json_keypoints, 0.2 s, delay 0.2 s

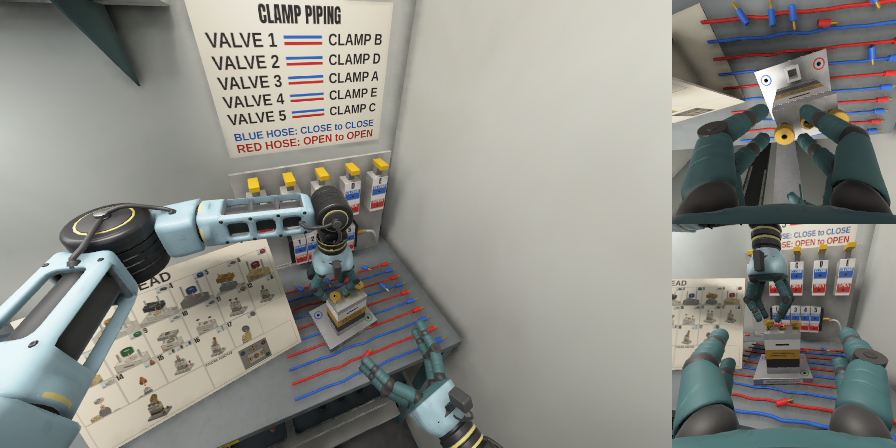R 357 -65 1011, 76 64 7, 64 -77 0, 112, tips 19 -66 131, 19 66 131, -19 66 131, -19 -66 131. L 472 74 1017, 0 -1 -100, 40 -92 1, 31, tips 19 24 131, 19 -24 131, -19 -24 131, -19 24 131. Base. Camera 138 13 1476, 77 12 -62, 16 -99 0
{"right": {"points": [265.2, -142.0, 1002.8, 314.7, -14.7, 1011.0, 399.3, -115.6, 1010.7], "thumb": [18.6, -65.9, 131.1], "index": [18.6, 65.8, 131.2], "middle": [-18.6, 65.8, 131.2], "ring": [-18.6, -65.8, 131.2]}, "left": {"points": [472.3, 75.4, 1136.8, 482.4, 50.9, 1017.0, 462.1, 97.9, 1016.6], "thumb": [18.6, 23.8, 130.7], "index": [18.6, -23.6, 131.4], "middle": [-18.6, -24.2, 131.4], "ring": [-18.6, 23.8, 130.9]}, "base": [0.0, 0.0, 0.000]}

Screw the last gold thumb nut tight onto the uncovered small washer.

{"right": {"points": [265.1, -141.9, 1003.2, 314.6, -14.6, 1011.3, 399.2, -115.5, 1011.2], "thumb": [18.6, -65.8, 131.2], "index": [18.6, 65.7, 131.2], "middle": [-18.6, 65.7, 131.2], "ring": [-18.6, -65.7, 131.2]}, "left": {"points": [458.5, 85.7, 1137.5, 483.4, 81.8, 1017.5, 432.7, 89.2, 1017.6], "thumb": [18.6, 23.8, 130.6], "ring": [-18.6, 23.9, 130.9]}, "base": [0.1, -0.1, 0.000]}
